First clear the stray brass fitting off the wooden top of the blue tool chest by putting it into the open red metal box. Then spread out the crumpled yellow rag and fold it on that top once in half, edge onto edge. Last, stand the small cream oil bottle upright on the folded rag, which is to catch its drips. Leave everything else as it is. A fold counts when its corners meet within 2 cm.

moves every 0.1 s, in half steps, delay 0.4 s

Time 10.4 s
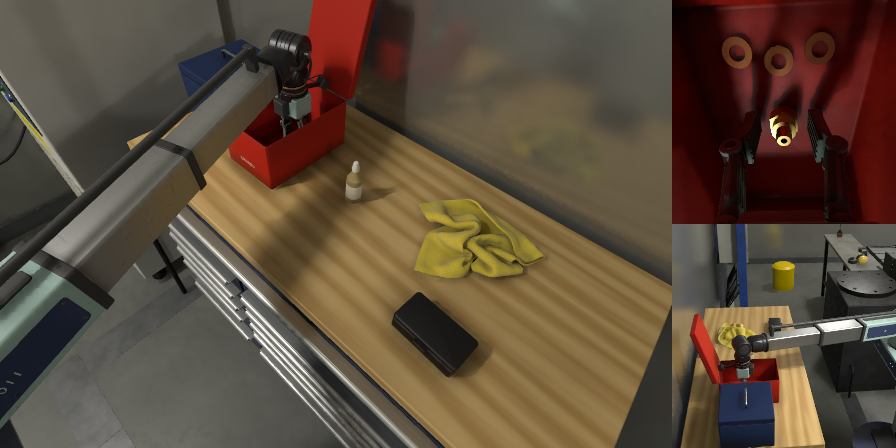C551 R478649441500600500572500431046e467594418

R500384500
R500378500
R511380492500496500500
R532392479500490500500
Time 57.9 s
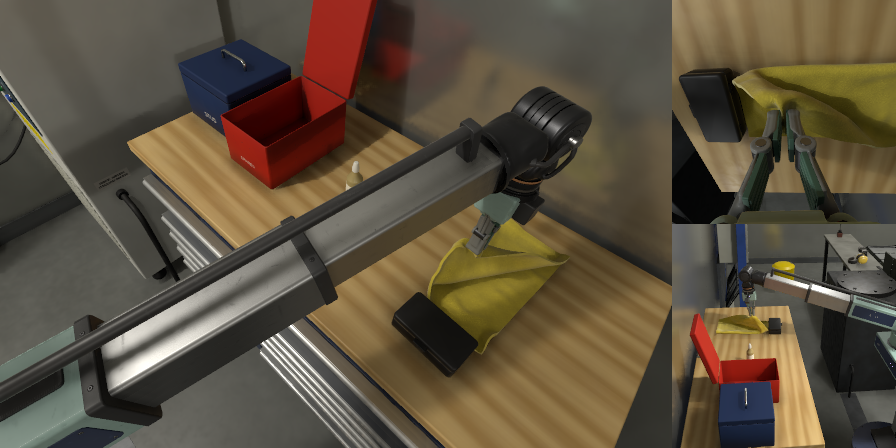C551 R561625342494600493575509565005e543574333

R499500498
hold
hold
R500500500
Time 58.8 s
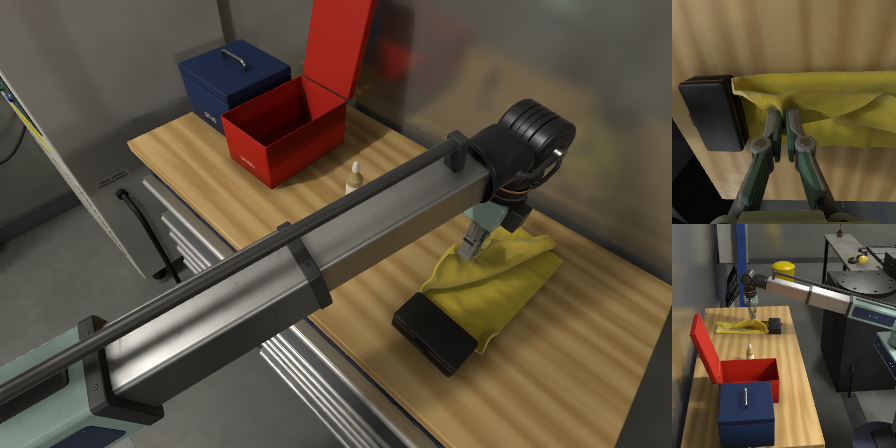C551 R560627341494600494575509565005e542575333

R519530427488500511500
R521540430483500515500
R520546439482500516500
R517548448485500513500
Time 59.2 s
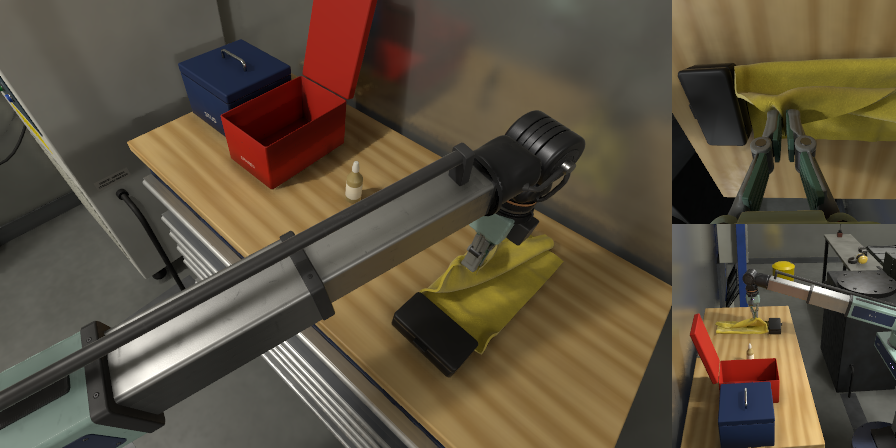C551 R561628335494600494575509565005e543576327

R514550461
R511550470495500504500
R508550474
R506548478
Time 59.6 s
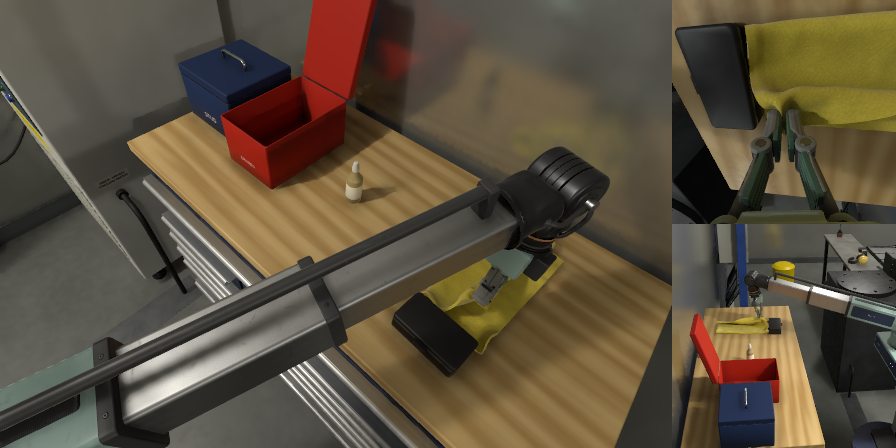C551 R565635322486598485574520564005e550583320

R505532486
hold
R500504500
R500502500
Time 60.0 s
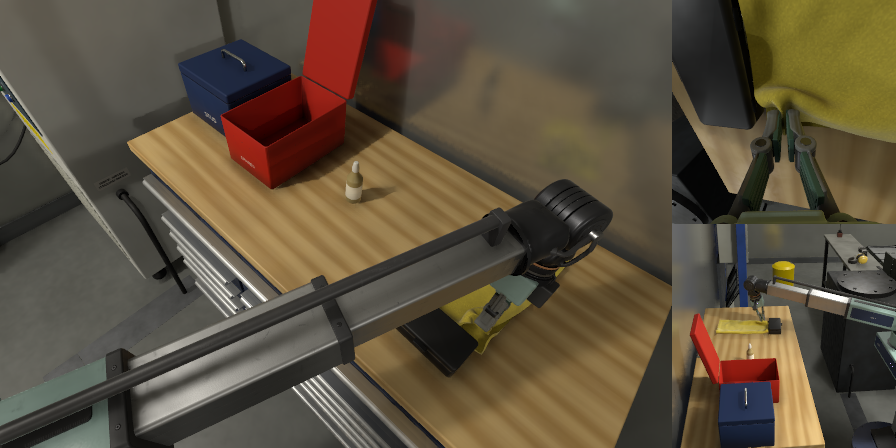C551 R567644316482597481574526563005e554592317

hold
hold
hold
R502498503500500500517
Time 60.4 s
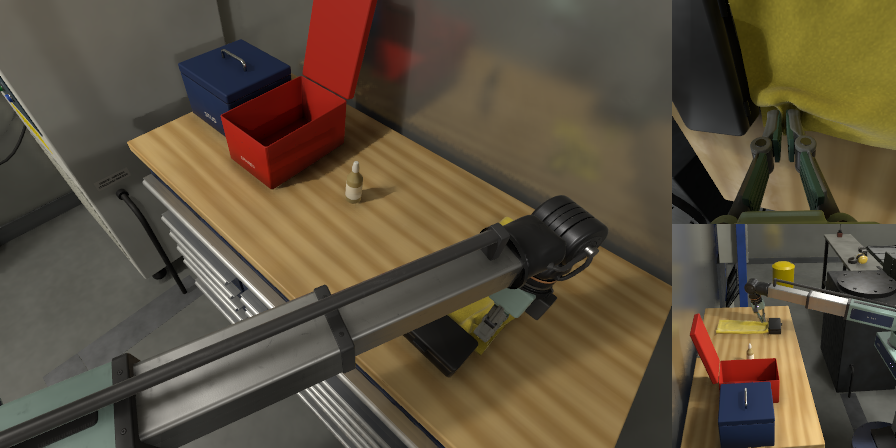C551 R567648314483597481574526563005e555595315

R507492507
R510472510
R511452512500502500521
R509436516503506498500
R508432521505510494509
R506440525509522486500
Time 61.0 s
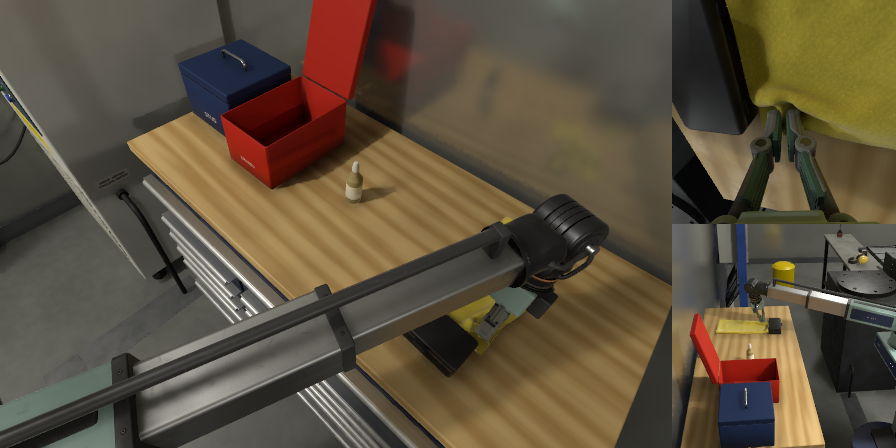C551 R568647315483597481574525563009e555595315

R503452528515532479506
R499464523515532479500
R498474518513526483500
R501486512507516490500
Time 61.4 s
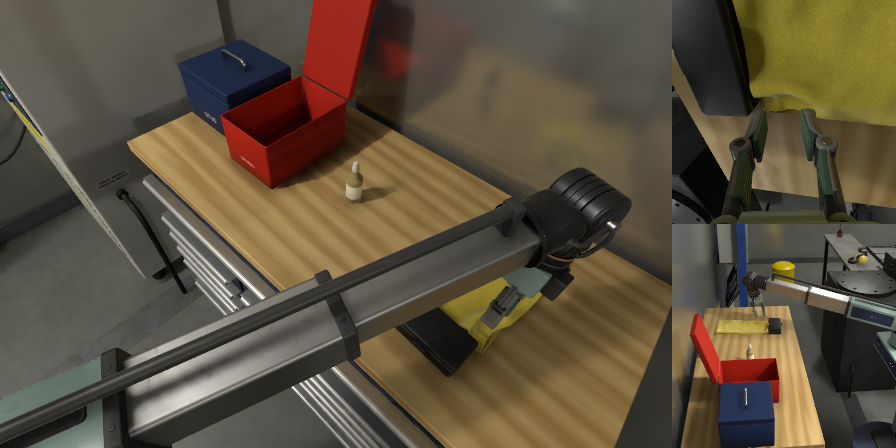C551 R570635319485598485578521559035e556583317

R501494504
hold
R500500500
hold
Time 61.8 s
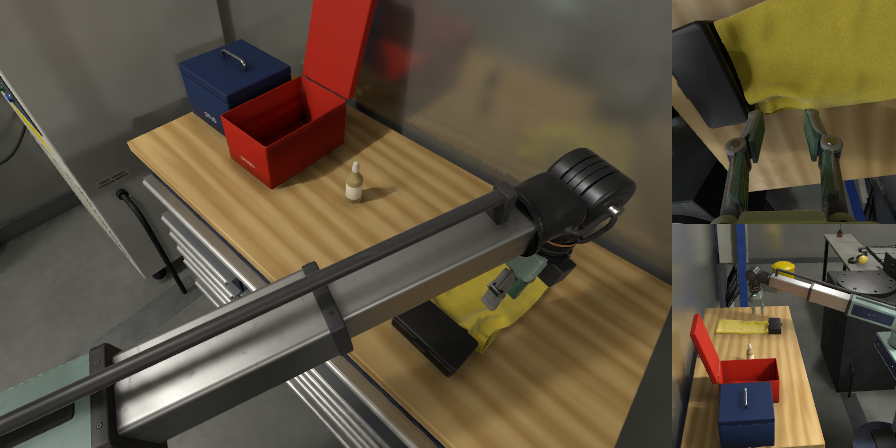C551 R570630322494600494588508546040e552578316

R497504500500498500479
R484522492496488505500
R470544482493476510470
R465556479493472510500
R469558481494476509500
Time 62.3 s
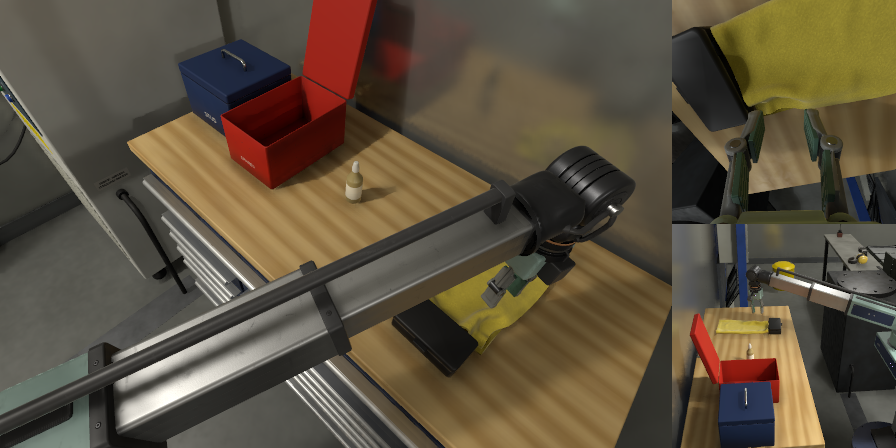C551 R570630322495600495589507545040e551577315

R479556488
R488552494498494504500
R494546499
R498534501
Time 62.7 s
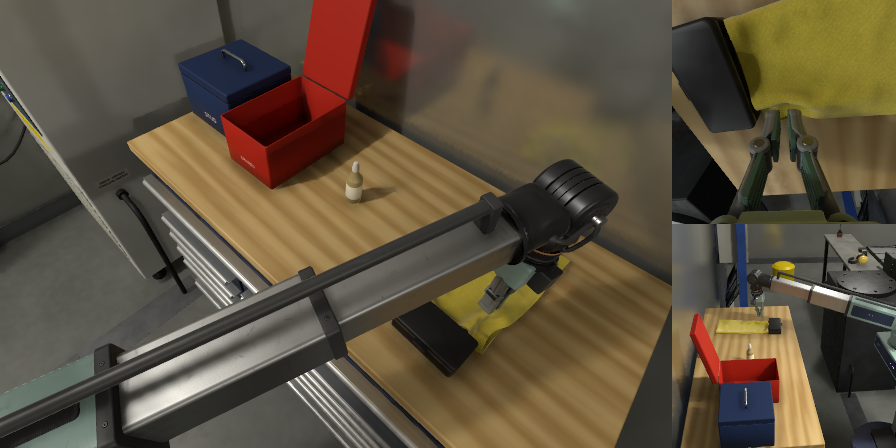C551 R566636320491599491583512554007e548583315

R502500503
R505462504502502499518
R515432511504510495500
R525420517506520491533
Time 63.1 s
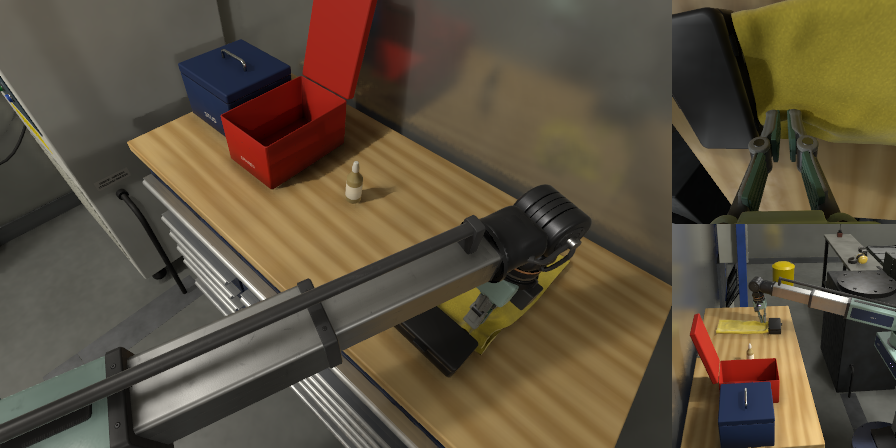C551 R563645318489599489579516559007e547592315

R531428519507526490500
R531440519507526490500
R521464512504518492500
hold
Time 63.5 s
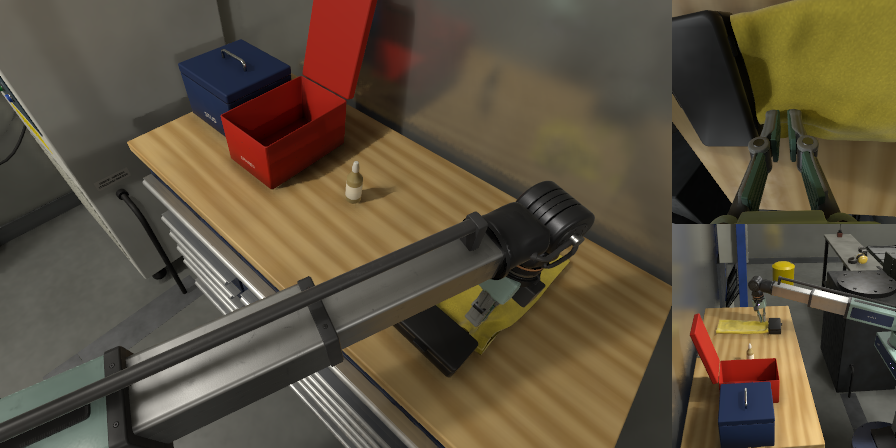C551 R564641319490599490581514557012e547588315

hold
hold
hold
hold
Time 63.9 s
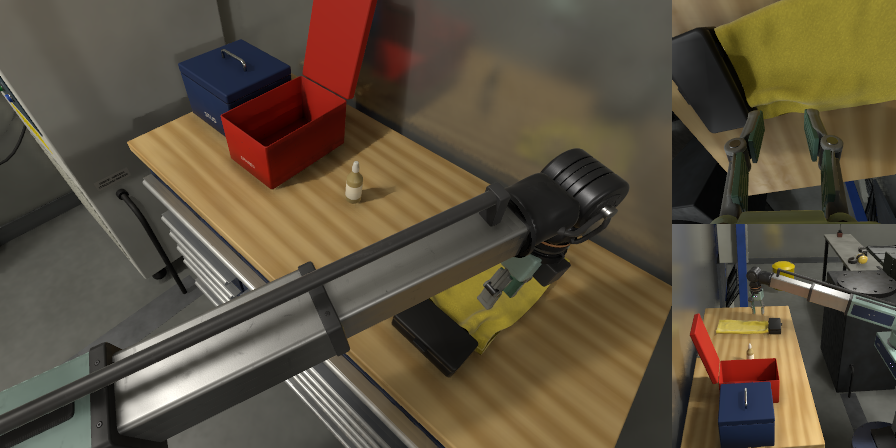C551 R569630322495600495589507545040e550578315

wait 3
R482498523500500500503
R464494546502500499505
R444490573
R433488588502500499503
R427488597502500499500
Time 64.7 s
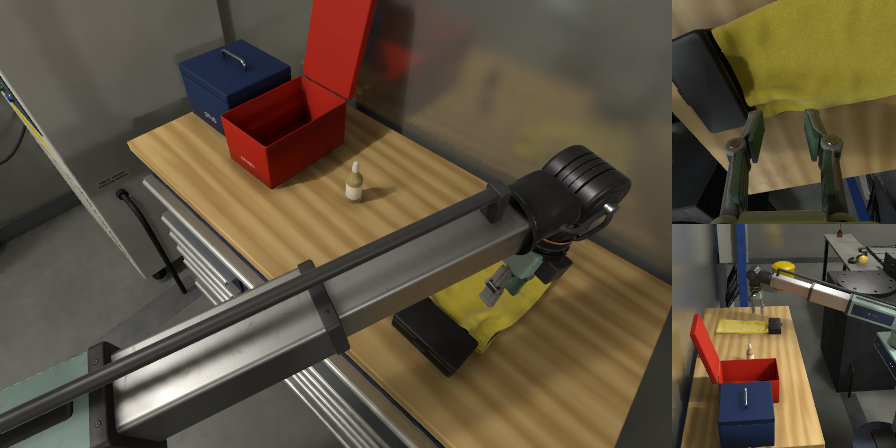C551 R569630323495600495589506545040e550577316

R425486601502500499503
R423486602503500498500
R423486602503500498504
R422486601
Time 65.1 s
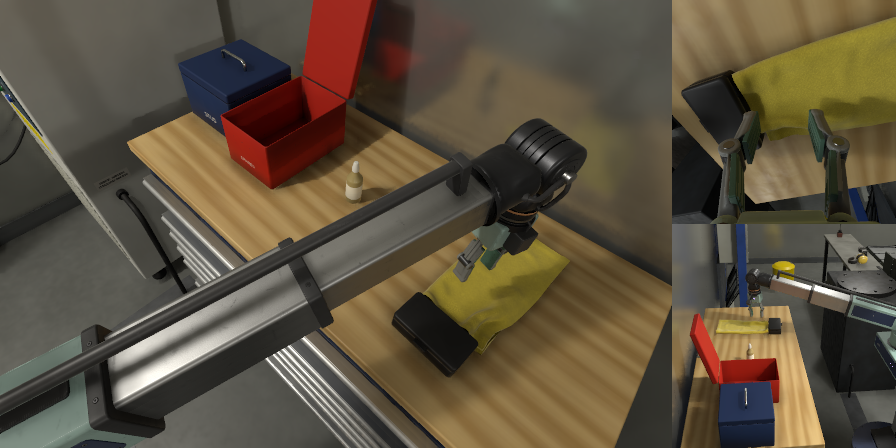C551 R558628338496600496589505545048e539576328

R424486599502500499503
R424486599502500499500
R425486601503500498503
R425486601
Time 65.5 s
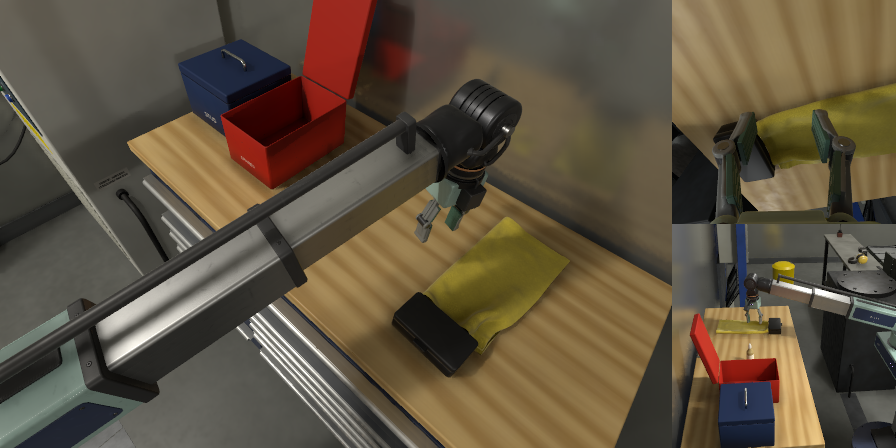C551 R544625356498600497589503545055e526574344

R424486599504500499503
R425486598
R428488594
R440490581502500499500
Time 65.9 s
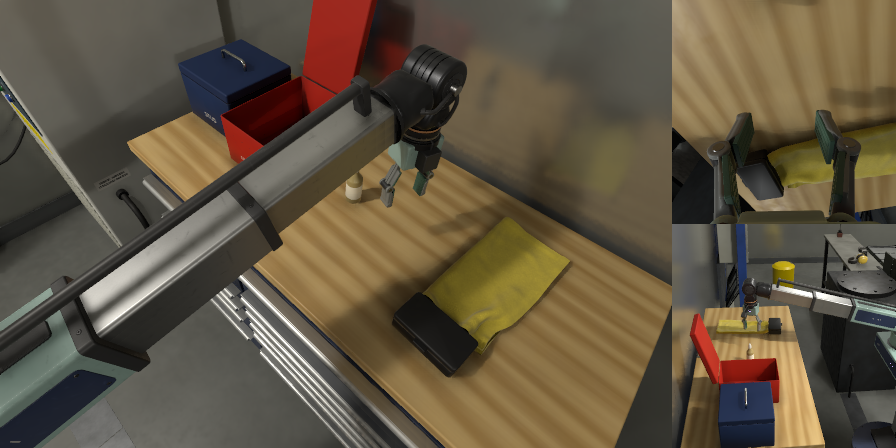C551 R532623372499600498589502545061e516572355

R453492561
R471494535
R487496517503500500503
hold
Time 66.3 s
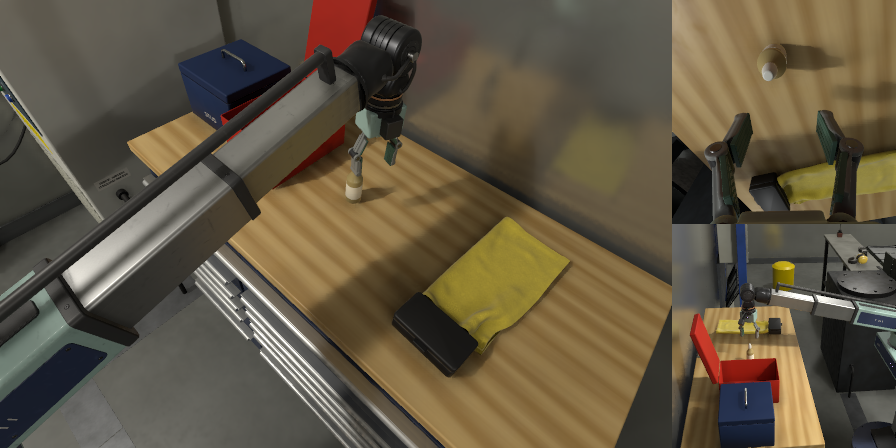C551 R519621389500600499589501545064e504570370

R500500500500500500500
hold
hold
hold
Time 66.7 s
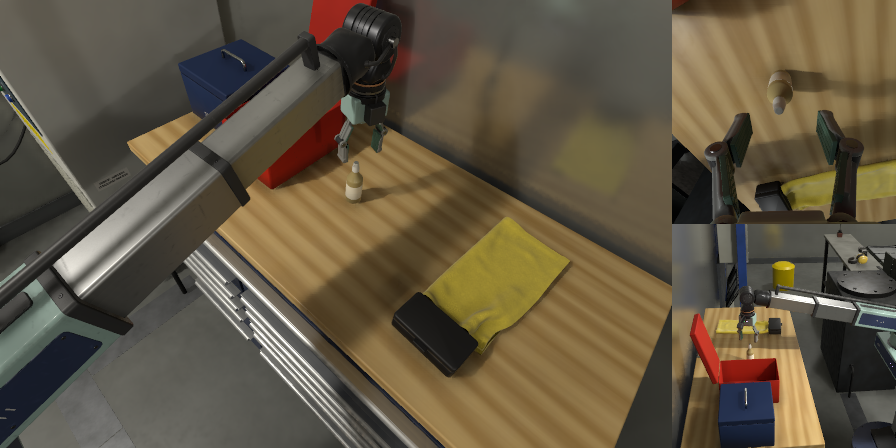C551 R515620396500600500590500545067e499569377

R499526498
R498554497
R495580496
R495586496
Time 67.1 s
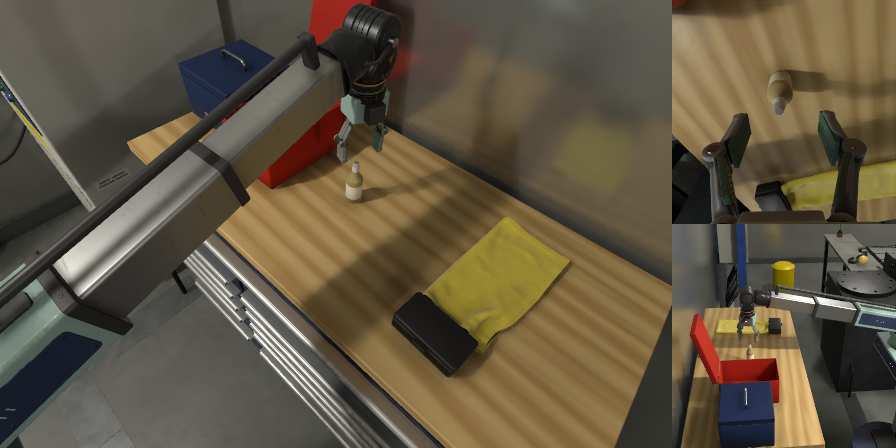C551 R514620396500600500589500545067e499569377

R495578496
R496566498
R497556500
R500548500
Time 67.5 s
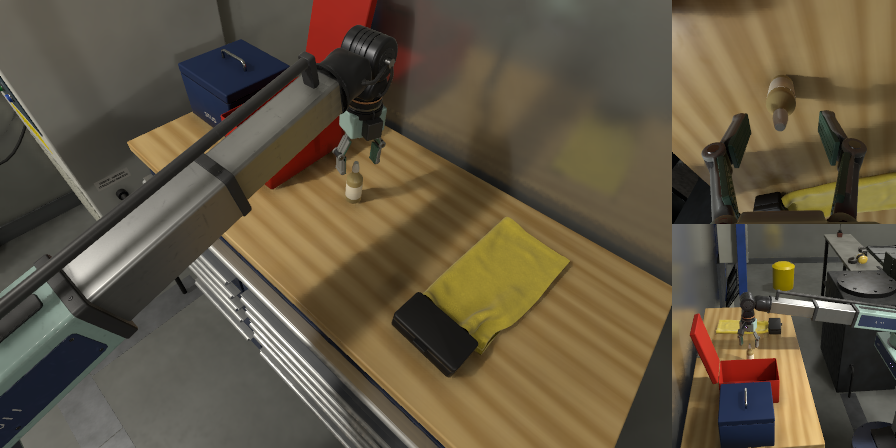C551 R514629395500600500589500545067e498576377

R500532500
hold
hold
hold
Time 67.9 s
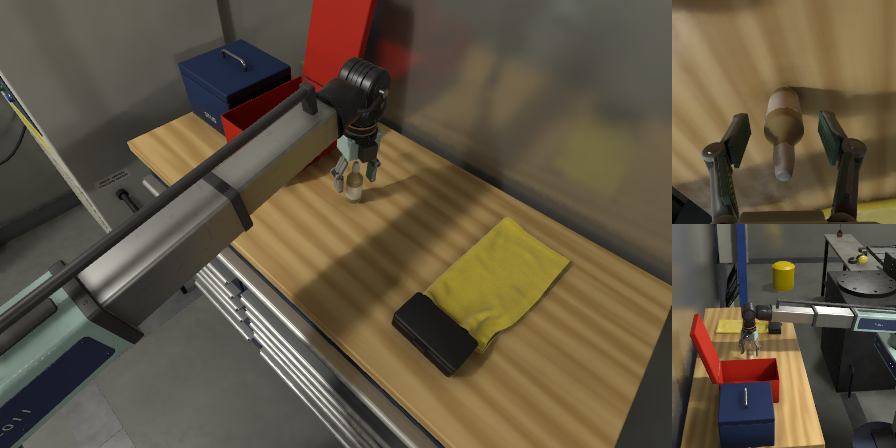C551 R513642395500600500589500545067e497589376

R500500500500500500477
hold
hold
hold
hold
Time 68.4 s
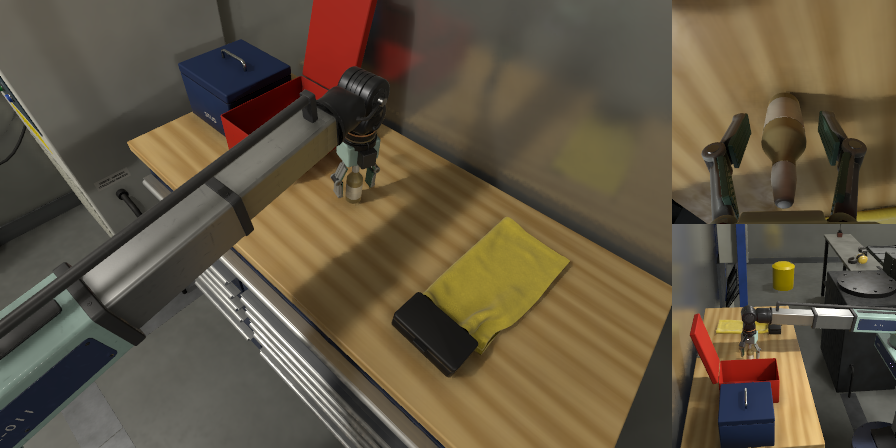C551 R513644395500600500589500545067e497590376

hold
R500500500500500500478
hold
hold
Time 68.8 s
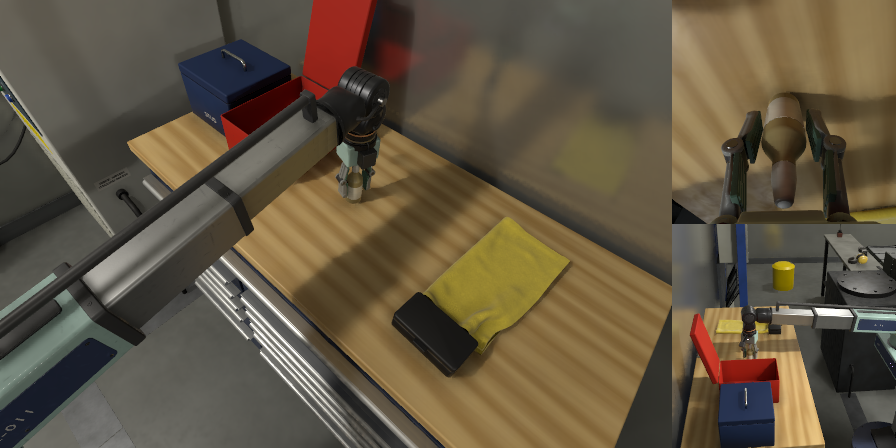C551 R513644395500600500589500545044e497590376

hold
R500500500500500500490
hold
R500494500
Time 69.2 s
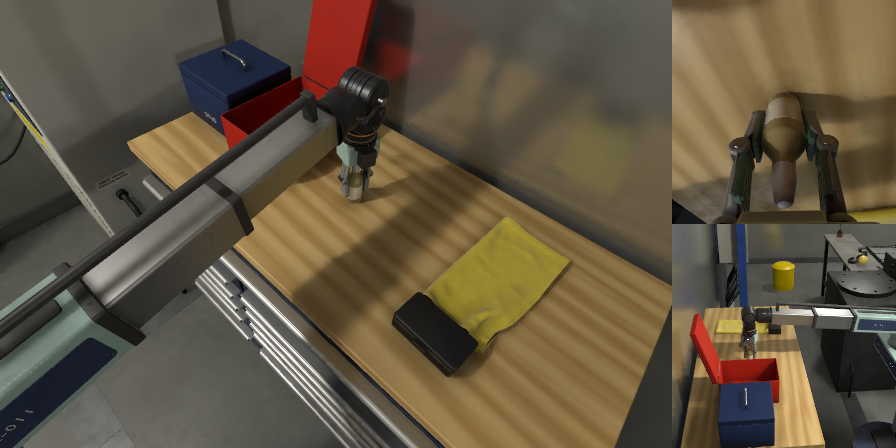C551 R513644395500600500589500545035e497590376

R500472500
R505446496
R526434481
R550438464
R577458447
R594480435
R602494429
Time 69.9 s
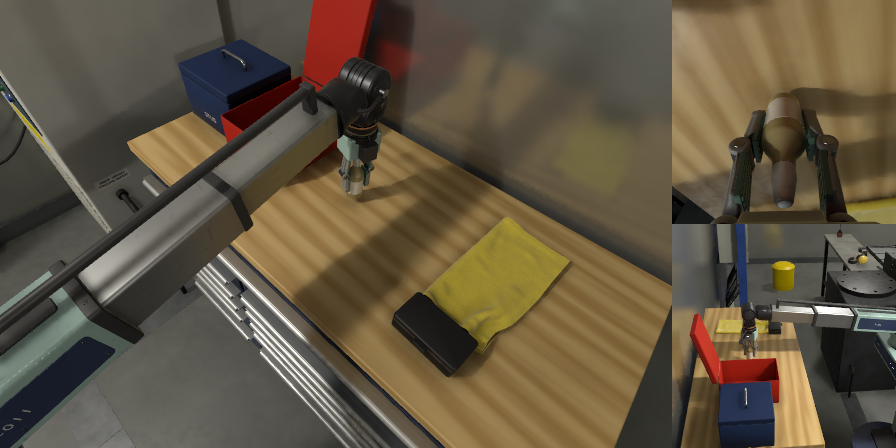C551 R514639395500600500589500545035e497587376

R604500425
R605500427
R605500427
R605500427
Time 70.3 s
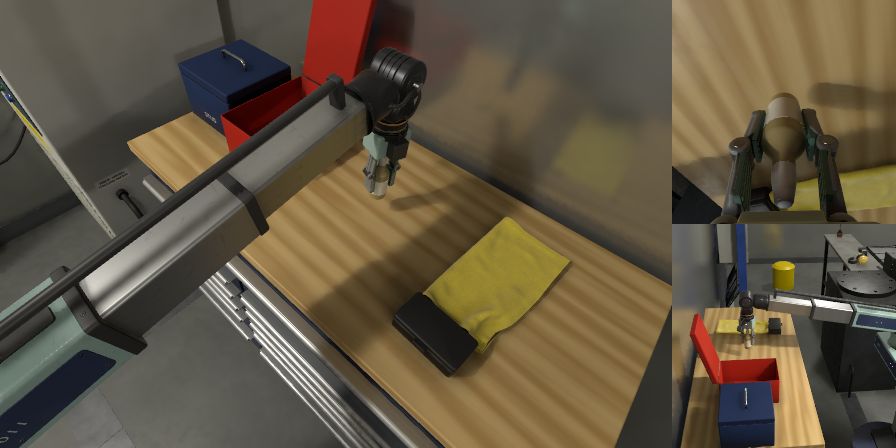C551 R527632385500600500590500545035e508579369

R604500425
R604498425
R605498427
R605500427
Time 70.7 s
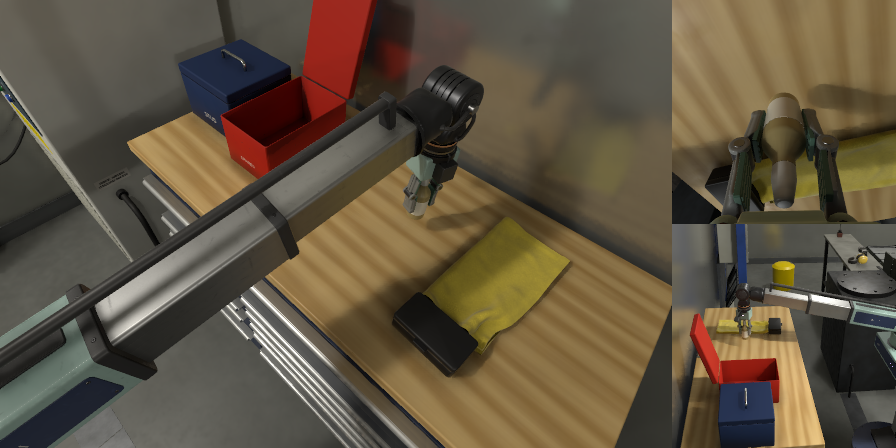C551 R546632372500600500589500545035e525579358

R605502427
R602508429
R594516435
R565534453
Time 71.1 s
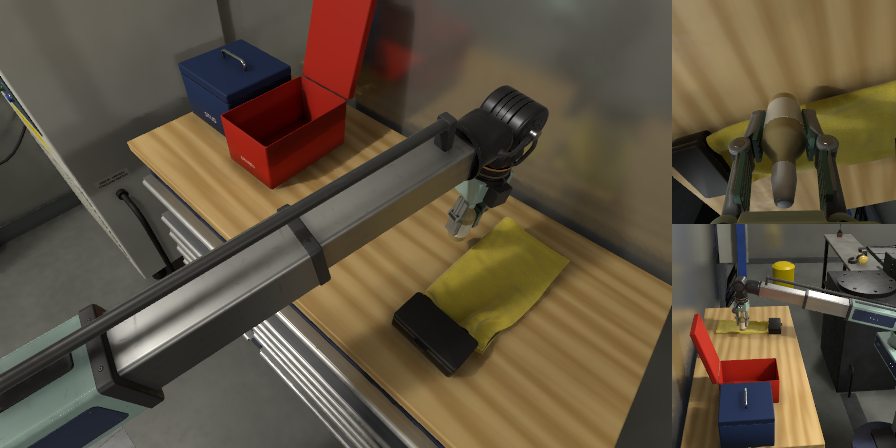C551 R565632358500600500589500545035e542579346

R534548475
R511548492
R502538499
R500524500
